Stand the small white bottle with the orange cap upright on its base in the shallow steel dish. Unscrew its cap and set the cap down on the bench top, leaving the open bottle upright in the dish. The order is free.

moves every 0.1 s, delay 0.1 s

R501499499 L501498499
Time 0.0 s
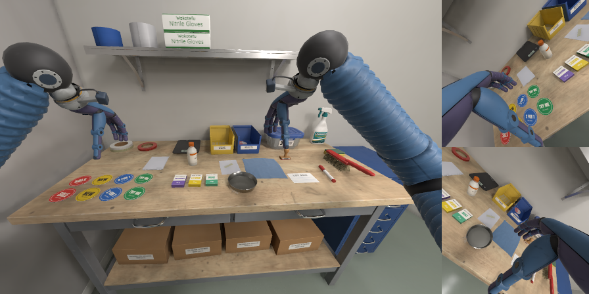C525 R544541363500600500494500600116t515473639i523611642m506611642r489611637e644561325 L412548359500600500507500400116t515527639i523389642m506389642r489388637e334579295

hold
R500498499r500488501
Rr499450491
Ri501500500r500428464
Rr502439437
Rr502471445
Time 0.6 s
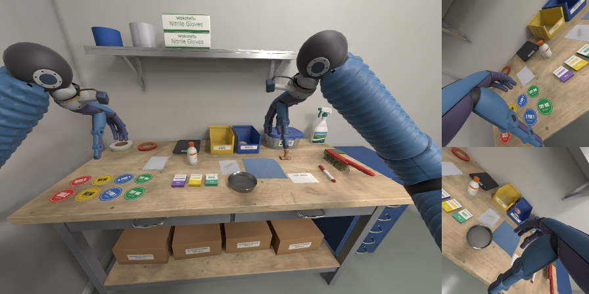C525 R544541363500600500494500600116t515473639i524611642m506611642r489547615e643561326 L412548359500600500507500400116t515527639i523389642m506389642r489388637e334579295

hold
hold
Rr500500498
R498500503500502500500t500503501i500496500m500496500e499498501 L504500499501499499500t500497501i500504500m500504500r500504500e498500498
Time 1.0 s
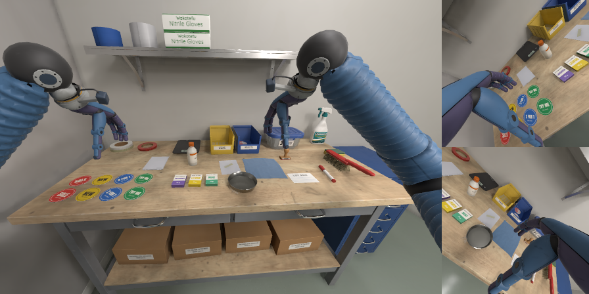C525 R544541363500600500494500600116t515473639i524611642m506611642r491531572e643561326 L412548359500600500507500400116t515527639i523389642m506389642r489388637e334579295

R494501509500504500500t500507502i500493500m500493500e498493501 L509502499502498497500t500494502i500507500m500507500r500507500e496498496
R487503519500507500500t500509502i500490500m500490500e496484503 L516505499503497493500t500491502i500510500m500510500r500510500e492494490
R482505529501510500500t500511502i500490500m500489500e493474505 L523508500505495490500t500492501i500505500m500505500r500505500e490491487
R477508537501513500500t500510503i500490500m500489500e489467507 L529511499506493488500t500494500i500505500m500505500r500505500e488491486
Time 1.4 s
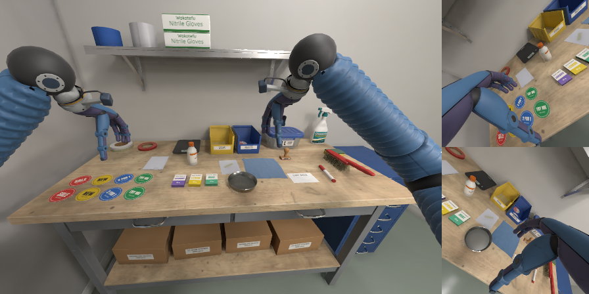C525 R540542369500600499501501600107t515480640i524602642m506602642r491531571e641554327 L418550359507600503510502401106t515519641i523398642m506398642r489397637e331576292

R474509541501514500500t500510502i500490500m500489500e483462509 L534514500507492486500t500496501m500502500r500503500e495500493
R470509542501515501500t500511501i500489500m500490500e477458511 L536514500508492484500t500489502i500508500m500505500r500503500
R468509541501516501500t500511499i500489500m500490500e471457512 L537514500508493484500t499500500i500502500m500502500
R466510540501516500500i500490500m500495500e465455513 L537515500507492485500t500503499
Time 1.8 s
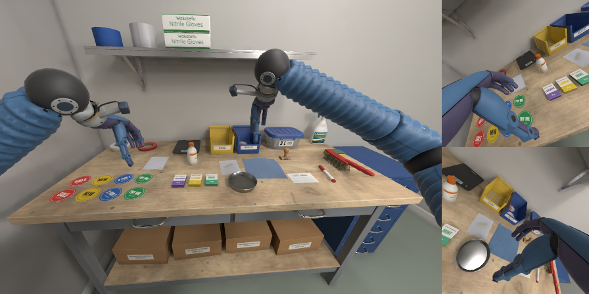C525 R528547386500600499522501597078t515495644i524588642m506588642r491531571e632536331 L433556360526595515523509403091t515510643i523404642m506402642r490401637e331579291

R465508538501516500500i500495500m500495500e460453512 L537514500507492485500
R464509535501516500500i500497500m500495500e454458513 L537515499508492485500i500499500
R462509533502516501500t500505498e449470516 L537515499508492485500
R459508531502515501500t500500499m500498500e444474516 L538515499508492485500
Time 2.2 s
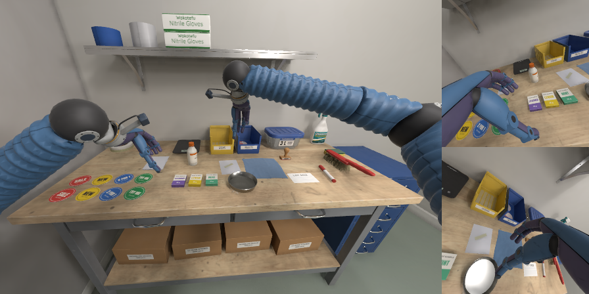C525 R514551403501600499545501589066t515499643i524581642m506581642r491531571e614518337 L449563361543585529537513408097t515515641i523403642m506402642r490401637e338590296

R458509529501515500500t500504501i500496499m500496499r500500498e441481516 L538516500507492485500
R457509527501515500500t500502500i500499500m501500500r501500500e436481514 L538516500507493485500
R455509526501516500500i500501500m500501500e434488513 L539515500508493485500
R454507523502515500500r500500501e433506517 L539516500508492486500
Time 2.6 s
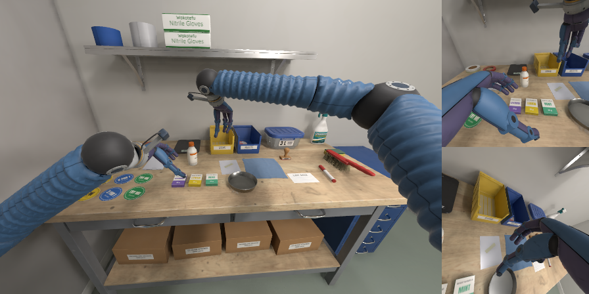C525 R495556416500600499564500577061t515503643i524578642m506579642r491531570e588509342 L466569362557570543550512414097t515515641i523402642m506402642r490401637e349604301

R453510521501515500500i500501500 L539517500507492486500
R453510519501515501500 L539517501507492485500
R452509517501514500500 L539516500508492485500
R456507514501512500500e432513503 L540516499508492485500e547550502
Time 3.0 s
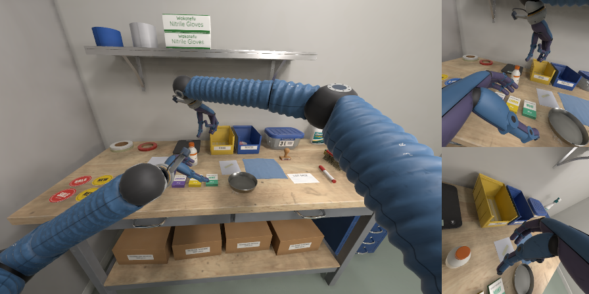C525 R475561425500600499579500561061t515504643i524580642m506580642r491531571e560516348 L483576363564552557562509422098t515515641i523402642m506402642r490401637e365622306

R462506511501511500500e439512499 L539516499507492485500
R475503507501508500500 L536514500506493487500
R485501504501505500500 L531511500506494489500
R494500501 L523508499505495492500
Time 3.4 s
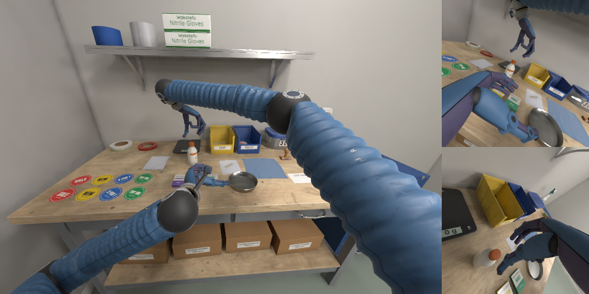C525 R461563430500600500587500549061t515504643i524580642m506580642r491531571e542519347 L498581364566532568571502430098t515515641i523402642m506402642r490401637e385639305

L514505499503497495500
L506502500
L502500499
hold
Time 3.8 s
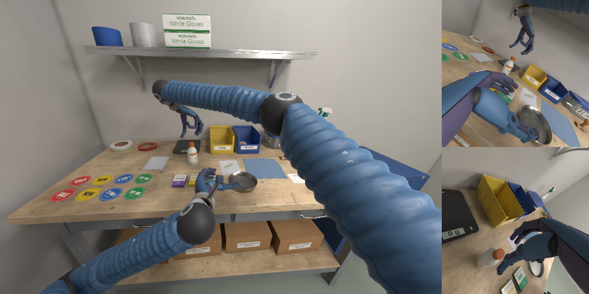C525 R460563430500600500588500548061t515504643i524580642m506580642r491531571e540519347 L503584364565526571574500432098t515515641i523402642m506402642r490401637e388643304

R501499499 L501498499
hold
hold
R502497499 L502498499
R503496498 L502497499
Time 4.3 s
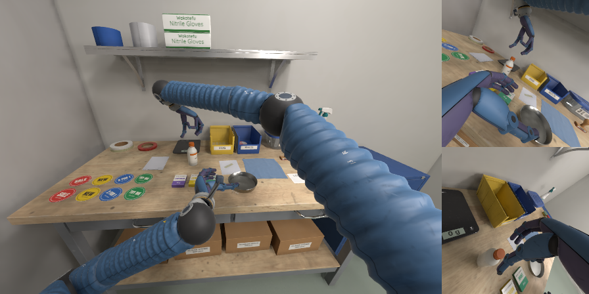C525 R460564431500600500588500548061t515504643i524580642m506580642r491531571e540519347 L503584364565526571574500432098t515515641i523402642m506402642r490401637e389643304

L502497499
hold
hold
R501506500t500501500i500499500m500499500e497500498
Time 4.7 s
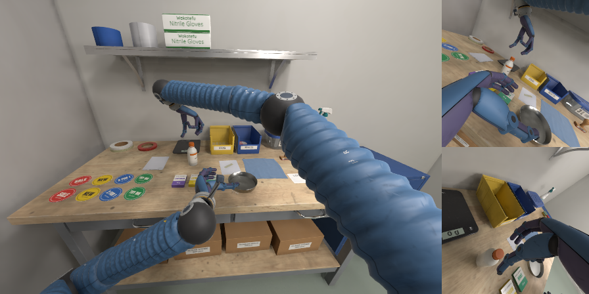C525 R460563430500600500588500548061t515504643i524580642m506580642r491531571e541519347 L503583364565526571574500432098t515515641i523402642m506402642r490401637e389642305

R502515500t500505500i500496500m500496500e497500499
R502522499i500495500m500495500e499506501
R502526499500500501500t499505500i500495500m500495500e501513504
R502522499t499503500i500495500m500495500
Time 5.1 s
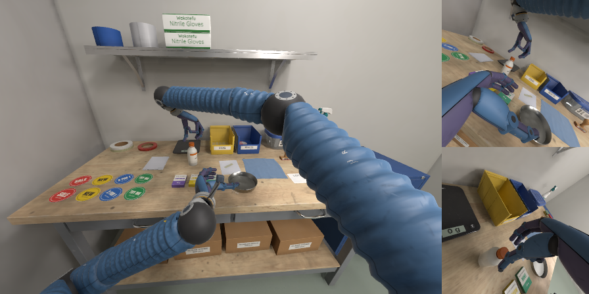C525 R460573431500600500588500548049t515511644i524575642m506575642r491531571e542519348 L503583364565526571574500432098t515515641i523402642m506402642r490401637e389642305

R502513499t499503500i500499500m500499500 Le497498500
R501504499t500510501i499495499m500496499r500501497
Rt500499500i500498500m500498500r500500499
hold
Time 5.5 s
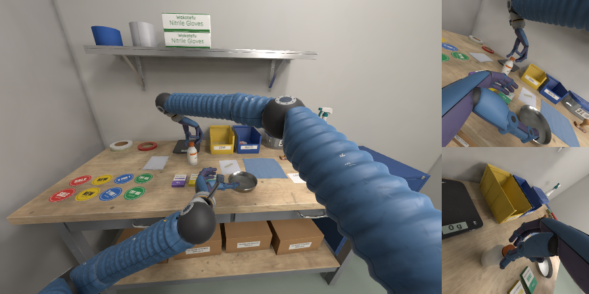C525 R460576431500600500588500548038t515517645i523570642m506571641r491532569e542521348 L503583364565526571574500432098t515515641i523402642m506402642r490401637e389642305

Rr500500502
Rt500502500i500499500m500499500r500500501
R502499499t500507500i500495500m500495500
R502499498t500510500i500492500m500492500
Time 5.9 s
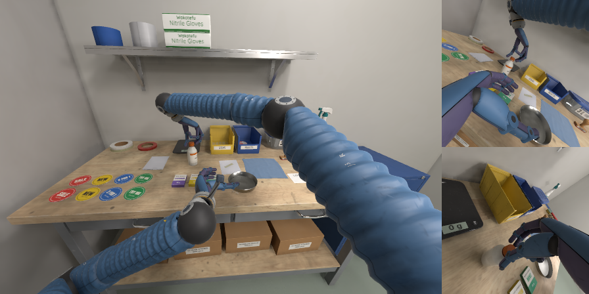C525 R460577431500600500588500548039t515515644i524569642m506569642r491532571e543521348 L503583364565526571574500432098t515515641i523402642m506402642r490401637e389642305

R502498498500500499500t500505500i500490500m500490500
Rt500505500i500495500m500495500
R501498499500500500500t500502500i499500500m501500500
R501498499t501515500i499496498m500497498r500500498
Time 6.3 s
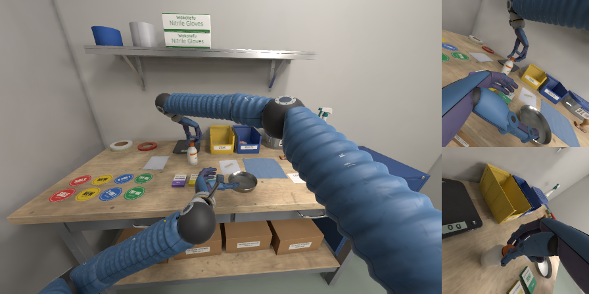C525 R461577431500600500588500548027t515520644i524563643m506563643r491531570e542521348 L503583364565526571574500432098t515515641i523402642m506402642r490401637e389642305

Rt501527499i498489496m500490495r500500496
Rt502535497i498484494m499485493
Rt502531497r500501496
Ri497482494m500483493r500501496
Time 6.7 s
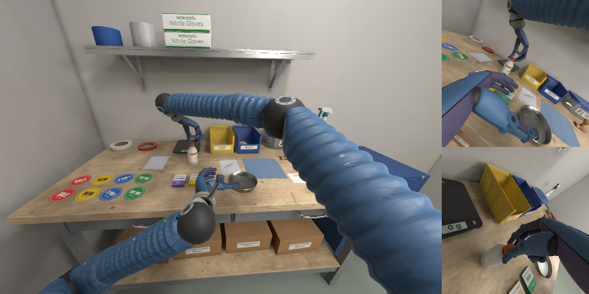C525 R461576431500600500588500548022t514526645i524564642m506564642r491532566e542521348 L503583364565526571574500432098t515515641i523402642m506402642r490401637e389642305

Rt503528497i497483494m500484493
Rt503527497r500501497
Rt503525498i498484495m500485494r500501497
R501496499i498485495r500501497
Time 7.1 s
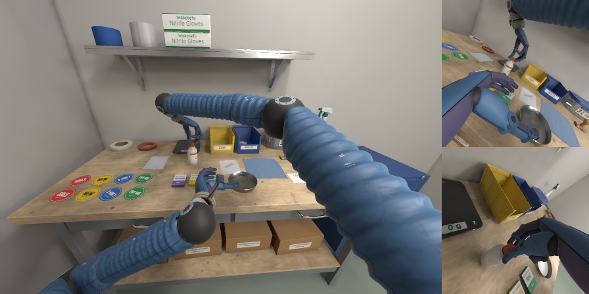C525 R461576431500600500588500548023t514526645i524563642m506563642r491533562e542521348 L503583364565526571574500432098t515515641i523402642m506402642r490401637e389642305

R502492498t503525498m500486494r500501497
R504484497t503523498
R508478495500501500500t503522498i497486495r500502498
R514475489500503500500t502521498m499487494e509485496
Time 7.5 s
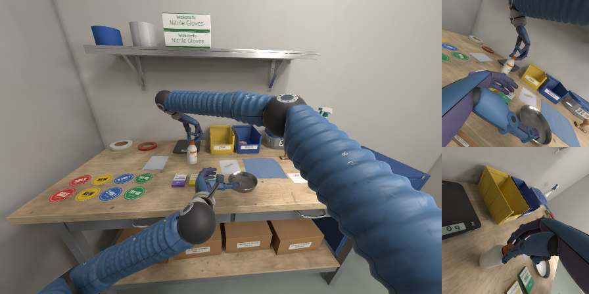C525 R462571430500600500588500548023t515525645i525563643m506563642r491535559e544519348 L503583364565526571574500432098t515515641i523402642m506402642r490401637e389642305

R522475484500504500500t502521499i497487496m499488495e515475494
R531477479500506500500t502520499e526468490
R537485475500507501500t502519499m500489495e532468489
R541490473499508500500e534467486
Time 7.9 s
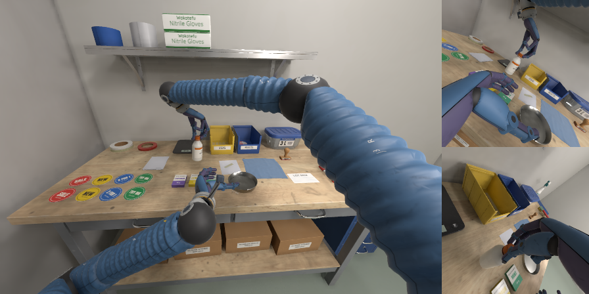C525 R473564421500600501591500540023t515526645i524564643m505563642r491536558e556505344 L503583364565526571574500432098t515515641i523402642m506402642r490401637e389642305

R543494471499508500500t501518499i498487495e537475488
R544496471499509500500t501518499e540486492
R544498471499509500500e538485489
R544498471499508500500e528470480
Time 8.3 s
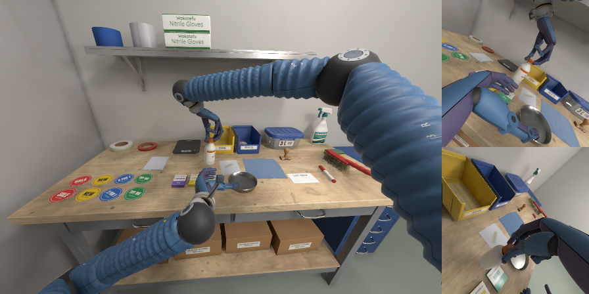C525 R491563410500600501596500529023t515525645i524563643m506563642r491536558e573495338 L503583364565526571573500432098t515515641i523402642m506402642r490401637e388642305

R543497470499508500500e527467476 L501498499
R543497470499509500500e531480481 L504499502
R542499471499508500500e535492487 L510503508
R540504474499508499500e534499490 L518506516
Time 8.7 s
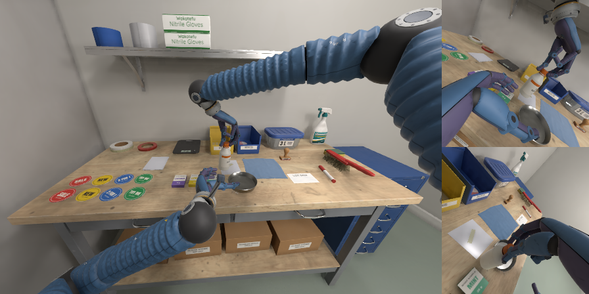C525 R509563397500600501599500517023t515525645i524563643m506563642r491536558e588484328 L505584366565526571573500432098t515515641i523402642m506402642r490401637e390642306

R536505476499507499500e531500491 L522506520
R530508480499506500500e525503494 L519507516
R523507484500505500500 L512503510
R514505489 L505501504
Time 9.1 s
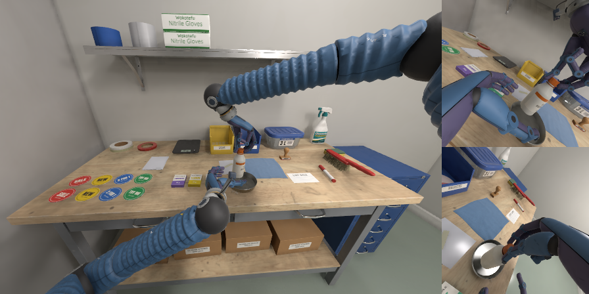C525 R522567389500600501600500508023t515525645i524563643m506563642r491536558e599483324 L512587373565526571573500432098t515515641i523402642m506402642r490401637e395642308

R507502493499501499500
R503500496499501500500
hold
hold
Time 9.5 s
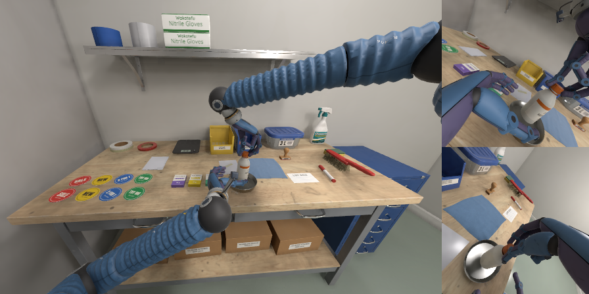C525 R524568387500600500600500506023t515525645i524563643m506563642r491536558e602484323 L513587373565526571573500432098t515515641i523402642m506402642r490401637e396643308

L500498499
R499498499
hold
R498498499 L499498499
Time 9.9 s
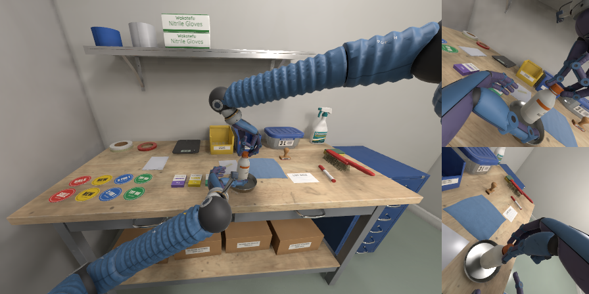C525 R524568387500600500600500507023t515525645i524563643m506563642r491536558e602484323 L513587373565526571574500432098t515515641i523402642m506402642r490401637e396643308

R497498498 L498498499
Rt500518500i498488496
hold
hold
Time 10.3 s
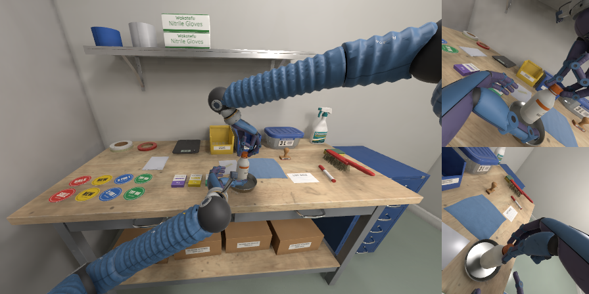C525 R523568387500600500600500507023t514525645i524563643m506563642r491536558e601484324 L512587373565526571574500432098t515515641i523402642m506402642r490401637e396643308

Rt501523498i498486495m500487495
Rt502529496i498484493m500485493 Lt500499500
R500499499t502532496i497482493m500484493 L502499502t500497502i500504500m500504500r500504500
R500500499t503531496i497483493 L507501507t500496502i500505500m500505500r500505500
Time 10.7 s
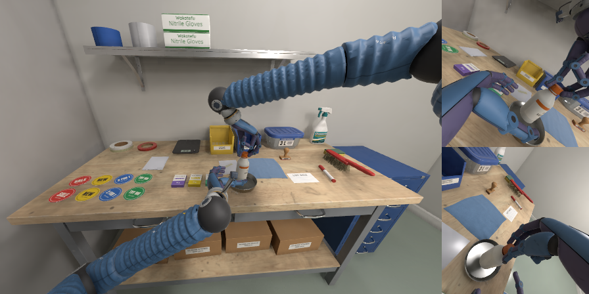C525 R523568387500600500600500507022t513526645i524563642m506563643r491536558e601484324 L513587374565526571574500432096t515514642i523403642m506403642r490402637e396643308

R500503499t503527497i497484494m500485493 L514503515t500496500i500505500m500505500r500505500e511499506
R500506499t504524498i497485495 L522505522t500494499i500505500m500505500r500505500e517497509
R500509500t504522499i497486495m500486494 L525506526i500505500m500505500r500505500e521498510
R500508499t503520499i498487496m500488495 L525505524i500505500m500505500r500505500e522498509
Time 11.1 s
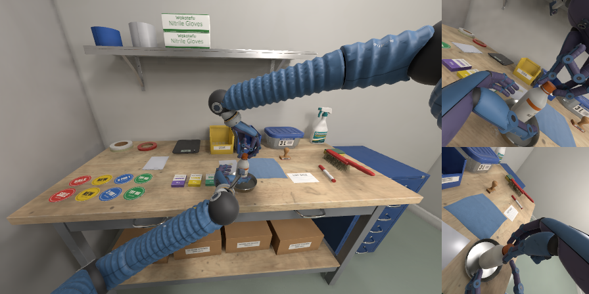C525 R524571387500600500600500507022t515526645i524563643m506563643r491536558e601485324 L521590383565526571574500432084t515509644i523410642m506410642r490409637e403642312

R500507499t502518499 L524506519i500505500m500505500r500505500e521499508
R499503499t501519498 L523505515t500495499i500505500m500505500r500505500e520499506
Ri497487495 L519504511i500505500m500505500r500505500e517500504
Rt502520499 L514501507t500497500i500505500m500505500r500505500e513499503
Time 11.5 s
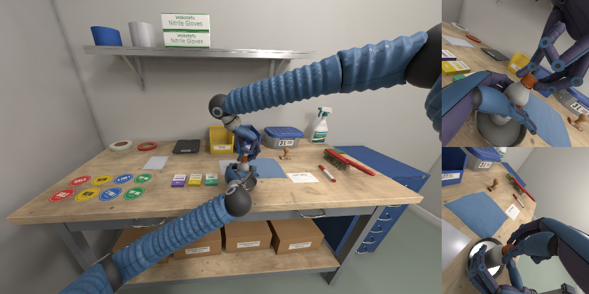C525 R523574387500600500600500507023t514525644i525563643m507563643r491536558e601486325 L531593390565526571574500432074t515506642i523417642m506416642r490415637e411641315

Rt502519500i498489496m499489495 L507501504t500497500i500505500m500505500r500505500e507500502
Rt502517500m499490495 Lt500497500i500505500m500505500r500505500e503500501
R499498499t502516499 Lt500495501i500505500m500505500r500505500
Rt502519499i498488496m500489495 Lt500495501i500505500m500505500r500505500
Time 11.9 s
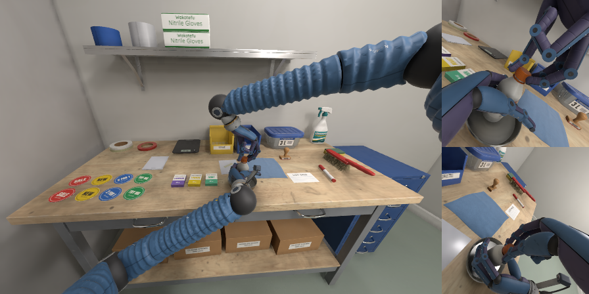C525 R523574387500600500600500507023t515525645i524563643m506563642r491536558e601486325 L533593391565526571574500432063t515501642i523423642m506423642r490421637e413641315

Rt502522499i497487495m500488495 Lt500495501i500505500m500505500r500505500
Lt499495501i500505500m500505500r500505500
Lt499495501i500505500m500505500r500505500
Rt502522498 Lt500496500i500505500m500505500r500505500
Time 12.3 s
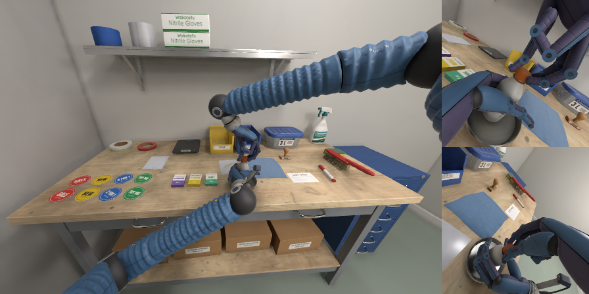C525 R523574387500600500600500507022t515526645i524563643m506563642r491536558e601486325 L533593391565526571574500432051t515495644i523429642m506429642r490428637e413641315

Rt502524498i498485495m500487494 Lt500496500i500505500m500505500r500505500
Lt500502500i500499500m500505500r500505500
Lt500502500i500499500m500505500r500505500
Lm500505500r500501500
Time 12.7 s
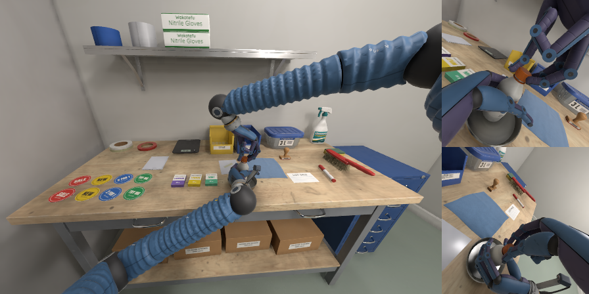C525 R523574387500600500600500507022t515526645i524563643m506563642r491536558e601486325 L533593391565526571574500432047t515495644i523431642m506436642r490434637e413641315

R499499499 Lm500505500r500499500
R499500499t501523498 L499499499m500505500
R499500498 L499500499m500505500
R499500498 L500501499m500505500
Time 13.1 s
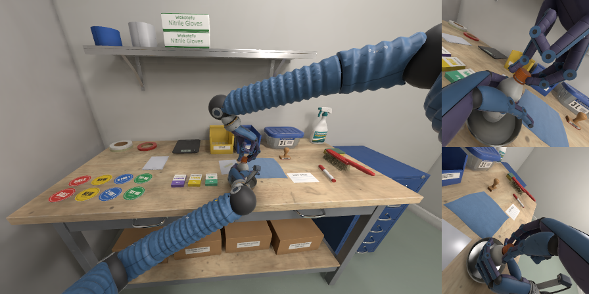C525 R523575387500600500600500507022t515526645i524563643m506563642r491536558e601487325 L533594391565526571574500432044t515496644i523431642m506442642r490433638e413641315

Lm500505500
Rt502522499i497486495m500488495 Lm500505500
Lt500494501i500504499m500501499r500501500
Lt501481502i499510497m500504497r500503499
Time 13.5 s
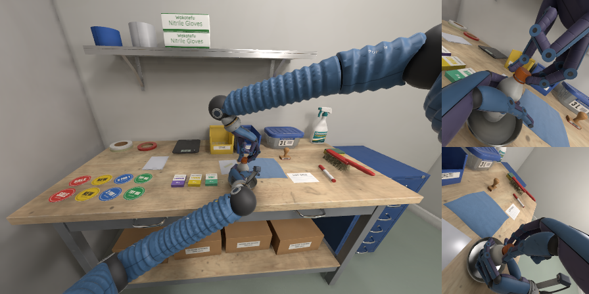C525 R524575387500600500600500507022t515526646i524563643m506563642r491536558e601487326 L533594391565526571574500432041t515495644i523431642m506446643r490433638e413642315

R499499499t502525497i498484494m500486494 Lt501469502i498516495m500507496r500504499
Rt502531496i498482493m500484493 Lt501470501i498514496m500509496r500505499
Rt502532496i497482493 Lm500509496r500505499
Lt501480499r500506498
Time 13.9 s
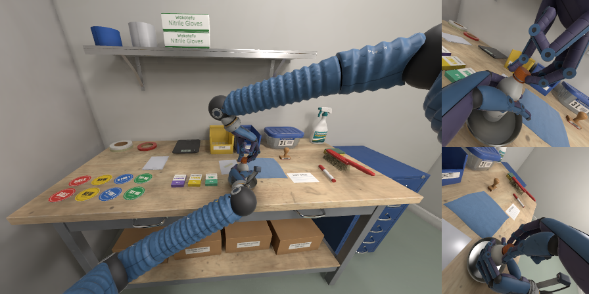C525 R523575387500600500600500507021t515526645i525563643m506562642r491536558e601487326 L533594391565526571574501432023t515481647i522438639m506448640r490435637e413642315

Lt500481499
R500499499500496500500 Lr500505499
R500499498500489500500
R500498498501483500500
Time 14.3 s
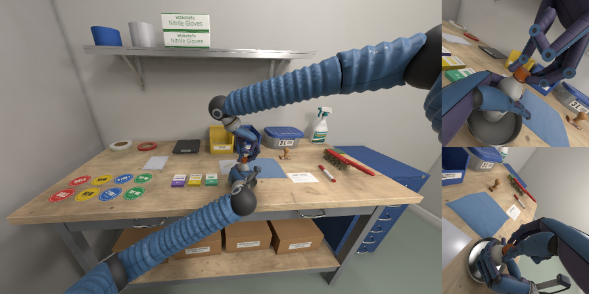C525 R524575387500600500599500513021t516526646i524563643m506562642r491536558e602487325 L533594392565526571574501432023t515481647i522438639m506448640r489436637e413642315

R500498498501478500500e511501496
R500499498500475500500 L498498499500500499500i500509499m500507498
R500498498500473500500t497531495i498480492
R500499499500469501500t494531495m500487493e523506493 L499499498
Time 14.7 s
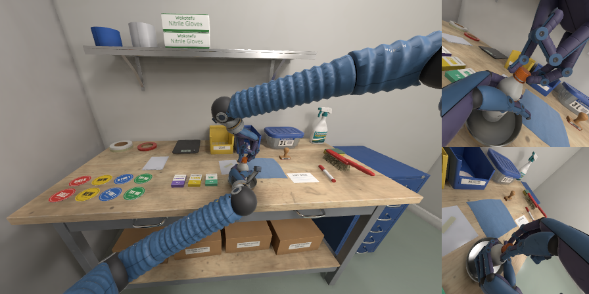C525 R524575386501600499589500546021t521526646i524564643m505560642r491536558e608487323 L533594392565526572574501433023t515481647i523438640m506448641r489436637e413642315

R501499499501465501500
R501498498501460501500e535512489
R501499498500456501500t494531495
R501499499500454501500i496482494m501485493e544522486 Lt499481499
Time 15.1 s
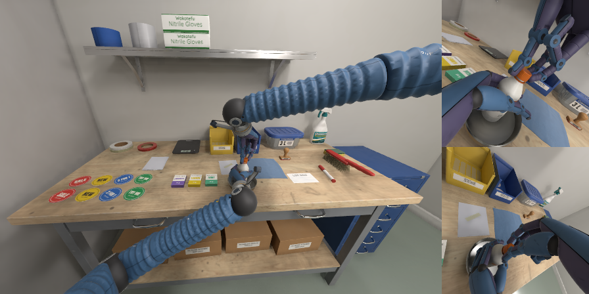C525 R524575387501600499550500586021t513526645i525563642m505563643r491536558e622491317 L533595392565526572574501433023t515481647i523438640m506448641r489437637e413642315

R501499499501453501500
R501499499500453501500t504532497i496484494m500483492e542529486
R502499500500454501500t506532497
R501499501500455501500e532531491
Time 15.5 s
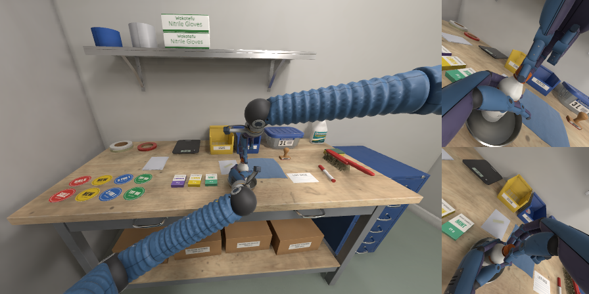C525 R525575387501600500484500599022t511526645i524562642m506563643r491536558e639501311 L533594392565526571574500433023t515481647i523437640m506448641r489437637e413642315

R501499501500457501500 Li499509498m499506498
R501499501499460501500
R500499501499461501500t505532497i497483494e514530503
R500499501499461501500
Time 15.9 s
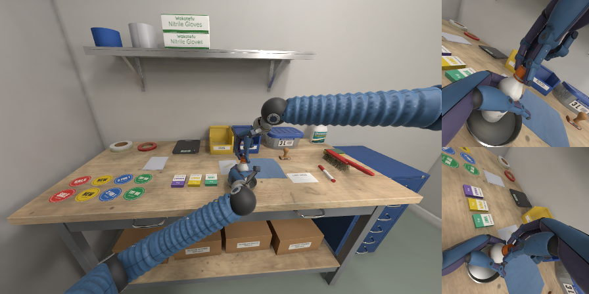C525 R525575387501600501431500572022t513526645i524563642m506563642r491536558e648512309 L533594392565526571574500433023t515481647i523437640m505448641r489437637e412642315

R500499501499461501500 Lt498482499m500505498
R499500501499460500500e498531516 L499499499
R499499502499458500500
R498499501499456500500
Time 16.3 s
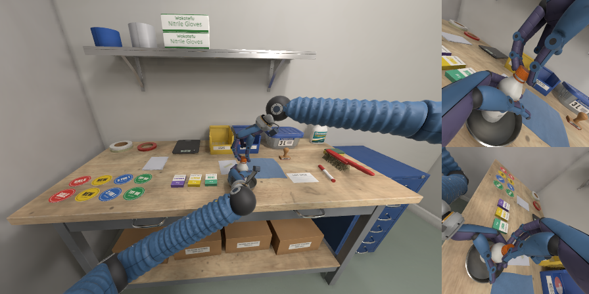C525 R525574388500600501402500522022t514526646i525563642m506562642r491536558e648525314 L533594392565526571574500433023t515480647i522437640m506448641r489437637e412642315

R498499501499454499500e478524528
R498499501499453499500 Li499508499
R497499501499453499500e467515531
R497500501499454499500
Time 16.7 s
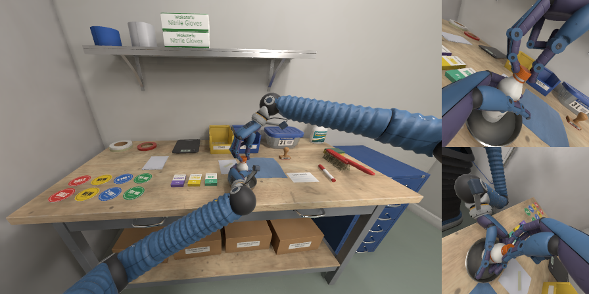C525 R525575389499600501414499448022t515526646i525562642m505562642r491536558e638534325 L533594392565526571574500433023t514480647i522437640m506448641r489437637e412642315

R497499500499454498500e462507528
R497500499499454498500
R497499499500453498500t503533495m500485493e460502525
R497499499500453498500
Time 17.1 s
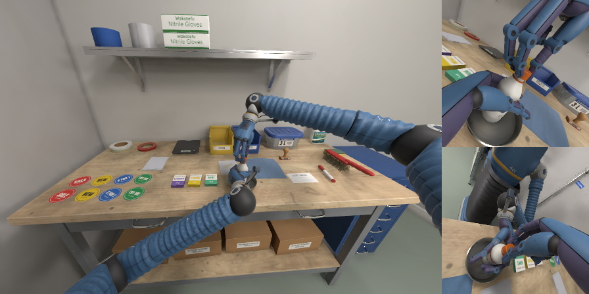C525 R524574389498600500458500409022t515526646i525563642m505562642r491536558e624535336 L533594392565525571574500433023t514480647i522437640m506448641r489437637e412642315

R497499499500456498500e465496518
R496500499500459498500e469478510 Li500508499m500504499
R496499498501460498500e469449501 L500499499
R497498497501461498500e468435494
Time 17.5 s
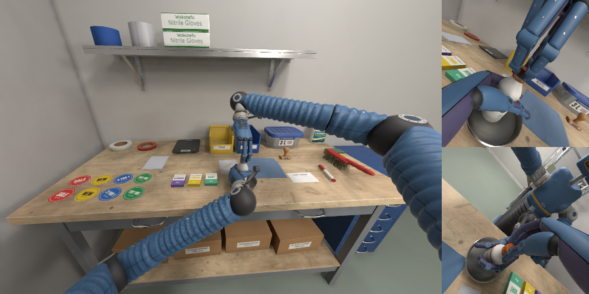C525 R523574388498600500519500402022t515526645i525563643m505563642r491536558e612525339 L533594391565525572574500433023t514480647i522436641m506447641r490437637e413642314

R498498497501465498500e471442491
R499500498500473499500t503531496i496481493m501484494e477463494
R500499499500482499500e486479496 Lt500482498r500503500
R500496499501491499500
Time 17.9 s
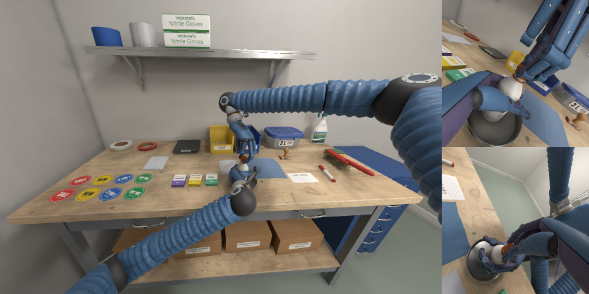C525 R524574388499600500556500417022t515526645i524563643m506563642r491536558e604506336 L533594392565525572574500433024t514481647i523436641m506447642r490436637e413642315

R499491498e493492499
R499488498e491490499
R498484499e491487497
R498482499500500500500e492487496
